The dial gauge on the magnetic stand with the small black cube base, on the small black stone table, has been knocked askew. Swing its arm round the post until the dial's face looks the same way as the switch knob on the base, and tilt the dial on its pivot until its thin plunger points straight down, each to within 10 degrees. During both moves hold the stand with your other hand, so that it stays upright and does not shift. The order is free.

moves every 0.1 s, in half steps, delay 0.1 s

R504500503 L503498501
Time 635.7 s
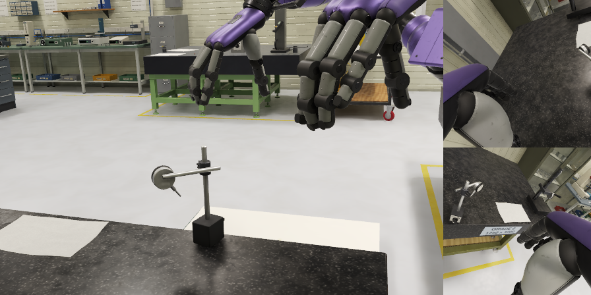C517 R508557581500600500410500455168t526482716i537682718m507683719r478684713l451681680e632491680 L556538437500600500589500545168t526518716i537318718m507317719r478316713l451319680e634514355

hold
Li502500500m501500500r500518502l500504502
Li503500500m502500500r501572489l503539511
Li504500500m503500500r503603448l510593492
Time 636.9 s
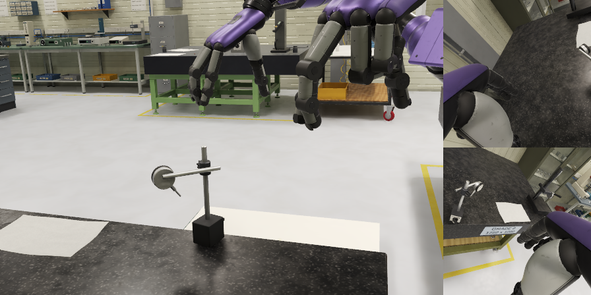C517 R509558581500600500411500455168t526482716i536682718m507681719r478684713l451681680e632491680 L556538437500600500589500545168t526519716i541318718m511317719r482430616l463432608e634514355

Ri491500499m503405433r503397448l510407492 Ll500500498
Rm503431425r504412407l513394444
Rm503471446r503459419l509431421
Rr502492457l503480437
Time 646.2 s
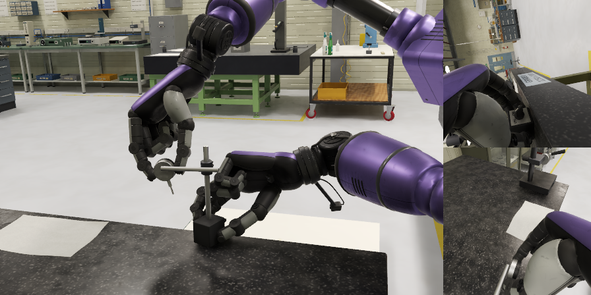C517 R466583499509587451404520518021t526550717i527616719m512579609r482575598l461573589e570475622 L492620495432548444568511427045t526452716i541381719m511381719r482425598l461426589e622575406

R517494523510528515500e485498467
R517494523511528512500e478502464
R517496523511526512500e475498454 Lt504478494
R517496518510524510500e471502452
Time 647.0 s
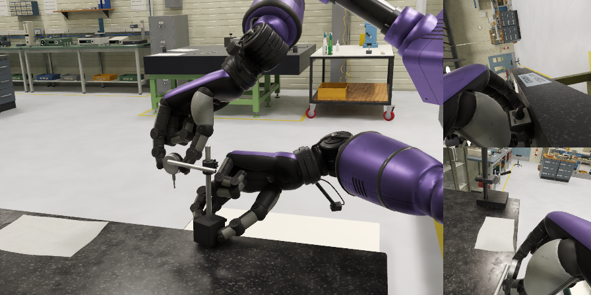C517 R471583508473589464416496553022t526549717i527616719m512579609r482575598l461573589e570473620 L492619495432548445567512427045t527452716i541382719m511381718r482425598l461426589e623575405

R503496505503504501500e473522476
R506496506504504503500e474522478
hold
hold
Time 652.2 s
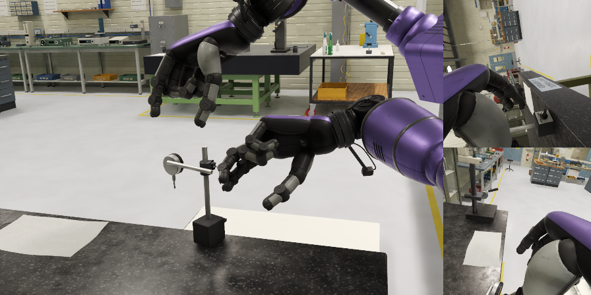C517 R474556517470590468418493557072t526514717i526649720m511576630r483570616l463568604e579470631 L514601503433549444568512428111t526487718i542350719m511349719r483430616l463432604e621569405

done
